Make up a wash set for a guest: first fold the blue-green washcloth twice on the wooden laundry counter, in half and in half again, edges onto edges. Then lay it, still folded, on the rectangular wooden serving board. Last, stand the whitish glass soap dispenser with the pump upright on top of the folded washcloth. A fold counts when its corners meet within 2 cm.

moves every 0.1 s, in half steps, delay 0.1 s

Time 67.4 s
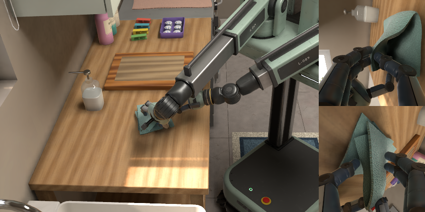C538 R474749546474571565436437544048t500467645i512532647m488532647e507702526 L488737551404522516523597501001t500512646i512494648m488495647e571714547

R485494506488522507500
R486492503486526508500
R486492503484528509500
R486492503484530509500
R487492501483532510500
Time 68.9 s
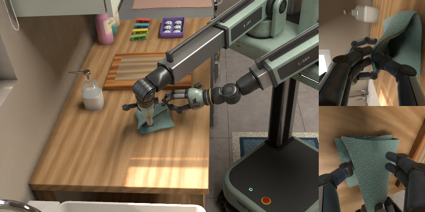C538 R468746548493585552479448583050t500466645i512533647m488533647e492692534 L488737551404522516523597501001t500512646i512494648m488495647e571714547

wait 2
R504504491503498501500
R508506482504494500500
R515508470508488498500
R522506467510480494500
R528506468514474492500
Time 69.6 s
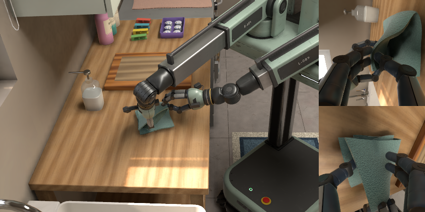C538 R469747545491584554475446580050t500466645i512533647m488533647e494694529 L488737551404522516523597501001t500512646i512494648m488495647e571714547

R531506473517468490500
R533506481517466490500
R533506488517466490500
R529506495517468490500
R525506500517468490500
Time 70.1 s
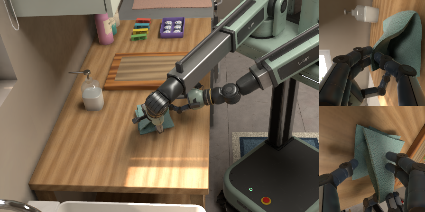C538 R475748541484578561454440565050t500466645i512533647m488533647e503698522 L488737551404522516523597501001t500512646i512493648m488495647e571714547

R519508505517470490500
R510506513516472491500
R502506524512476493500
R500504532509480495500
R497502539505488497500
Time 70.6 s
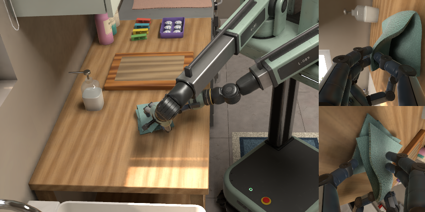C538 R477749543476572565438437547050t500466645i512533647m488533647e509702524 L488737551404522516523597501001t500512646i512493648m488495647e571714547

R495502540
R494502533
R494502526
R497500515
hold
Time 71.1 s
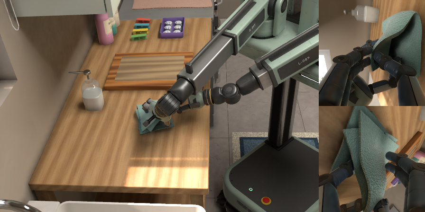C538 R475749550474572565436437544050t500466645i512533647m488533647e508702530 L488737551404522516523597501001t500512646i512494648m488495647e571714547

hold
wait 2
R498498497t500505500i500495500m500494500
R494498494502500499500
R492498493t500505500i500495500m500494500
R491500492t500505500i500495500m500494500
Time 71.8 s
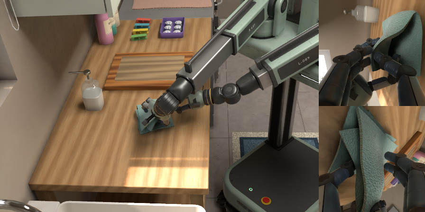C538 R474749550475571565436437543042t500470645i512529647m488528647e507702529 L488737551404522516523597501001t500512646i512494648m488495647e571714547

R491502492t500505500i500495500m500494500
R491502492t500505500i500495500m500494500
R492500491t500505500i500495500m500494500
R492500491t500505500i500495500m500494500
R495500491t500505500i500495500m500494500
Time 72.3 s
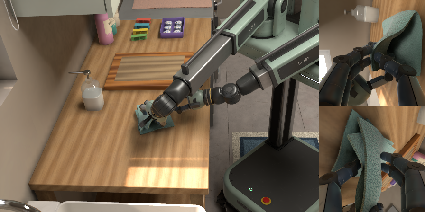C538 R472749549475571566435437543027t500477645i512522647m488520647e505702527 L488737551404522516523597501001t500512646i512494648m488495647e571714547

R495500491t500505500i500495500m500494500
R498500492t500505500i500495500m500494499
R498500492t500505500i500495500m500494499
R501502493t500505500i500495500m500494500
R502502492t500505500i500495500m500494500
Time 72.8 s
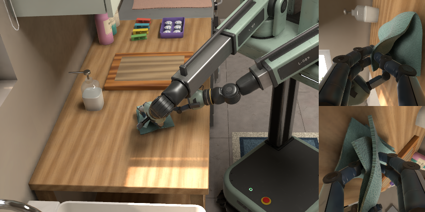C538 R471749547475571566435437543013t500484646i512515647m488512647e504702526 L488737551404522516523597501001t500512646i512494648m488495647e571714547

R503504494t500506500i500494500m500494500
R503504494t500506500i500494500m500492499
R504504495t500502499i500493499m500491498
R504504495i500492499m500496498
R504504495t500502498i500492499
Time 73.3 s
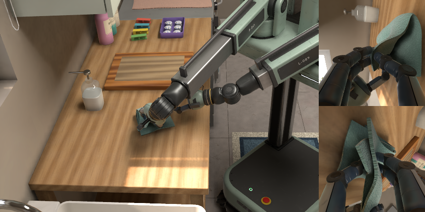C538 R471749546475571566435437543009t500483647i512509648m488510649e504702525 L488737551404522516523597501001t500512646i512494648m488495647e570714547

Ri500492499
R503502498t500504498i500496498m500495498
Rt500508497i500495497m500493497
Rt500511496i500493496m500490496
Rt500512496i500491496m500489496
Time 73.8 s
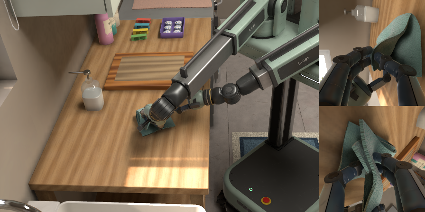C538 R471750545475571566435437543008t500483646i512508647m488510648e504703524 L488737551404522516523597501001t500512646i512494648m488495647e571714547

hold
Rm500490496
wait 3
Lt500491496i500508496m500506497
Lt500502498i500496498m500494499
Lt500514500i500482499m500480500
Lt500518500i500479499m500478500
Lt500516500i500481500m500481500
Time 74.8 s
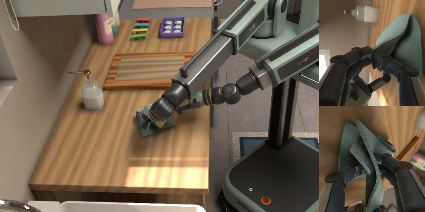C538 R471750545475571566435437543007t500484646i512507647m488509648e504703524 L488737551404522516523597501019t500520646i512484647m488484647e571714547

Lt500508500
hold
hold
hold
L506500499
L511500499
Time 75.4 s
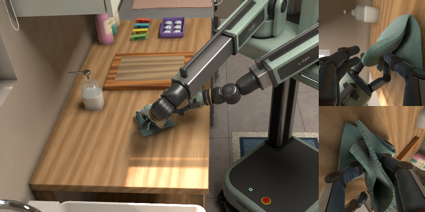C538 R471750545475571566435437543007t500484646i512507647m488509648e504703524 L488737551404522516523597501045t500531646i512470647m488470647e571714547

L514498497
L519498494
L524496489
L526492473
L527488455501500497500
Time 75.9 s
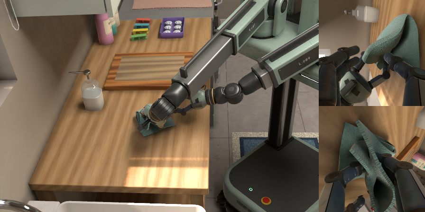C538 R471750545475571566435437543007t500484646i512507647m488509648e504703524 L491736550404522516523597501045t500531646i512470647m488470647e574713546

R503498501498500501500 L529482433501502495500
R500494504494504501500 L538478414505504488500
R500488509489510501500 L550476402507508484500
R499482514485516502500 L562478398507508480500
R499476519479522500500 L571478402509510479500
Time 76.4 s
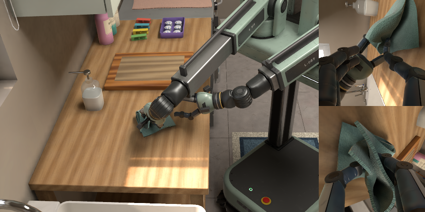C538 R471748546476573564437438548007t500484646i512507647m488509648e503700527 L498732534406528520529596503045t500531646i512470647m488470647e579707531

R496470525473526501500 L579478409508510477500
R496466530470530503500 L585476415508510477500
R496466534469530502500 L586476416508510477500
R497466539469532502500 L577476421509508479500
R497468543469532502500 L563478425507508480500
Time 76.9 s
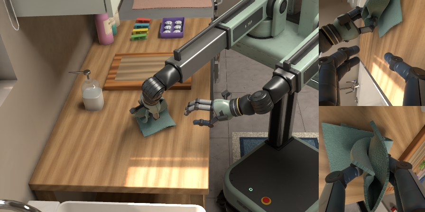C538 R470742552487585552450449570005t500485646i512506646m488509647e497688539 L515727516414541528545589506045t500531646i512470647m488470647e588697513

R495470547467532503500 L546482435507506484500
R496472550467532503500 L533488449505506488500
R496474553467532503500 L521492465
R497474555469532502500
R496476553470530503500
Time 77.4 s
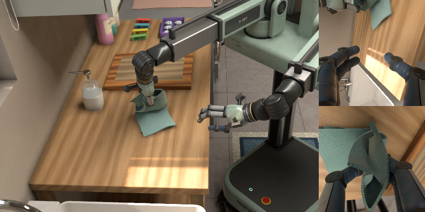C538 R469737562495595532469468590004t500485646i512505646m488508647e493678559 L523724504419548533553584507045t500531646i512470647m488470647e590692503

R497480548474526503500 L503500498
R498484540479520503500 L503502498500500500500
R501488530485516502500
R501492518489510501500
R500496509
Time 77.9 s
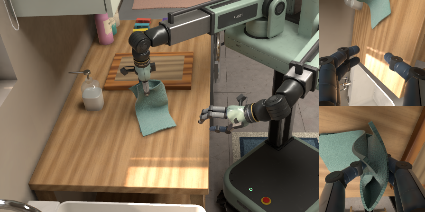C538 R468733570497599517485483597004t500485646i512505646m488508647e493674573 L523724504419549533554584507045t500531646i512470647m488470647e590692502

R502498503497502499500 L503500501
R503500501
hold
hold
hold
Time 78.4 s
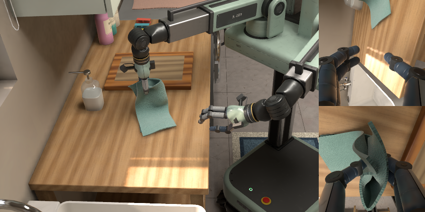C538 R468733571498599515486485598004t500485646i512505646m488507647e492674574 L523724504419549533554584507045t500531646i512470647m488470647e590692502

R501502506496500500500
R501502513488500500500
R499502523480502498500
R499504531473502497500
R497506539465502495500
R497506543460500495500
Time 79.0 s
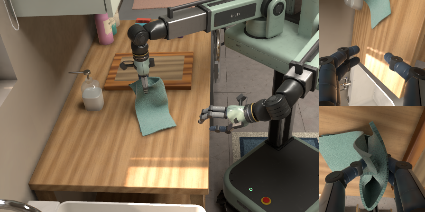C538 R467733574499600503487497599004t500485646i512505646m488507647e492674586 L523724504419549533554584507045t500531646i512470647m488470647e590692502

R496508546458500494500
R495508544458500494500
R495512544458500494500
R496514541458500494500
R497516539458502494500
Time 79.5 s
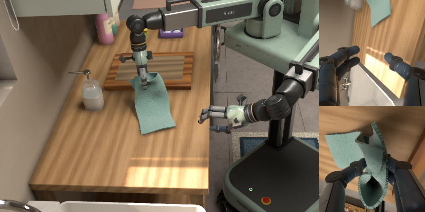C538 R466735583504596473487527595004t500484646i512505646m488507647e489678608 L523724504419549533554584507045t500531646i512470647m488470647e590692502

R497516536456502495500
R498520533456500495500
R498522533456500495500
R496522534458500494500
R496522534459500496500
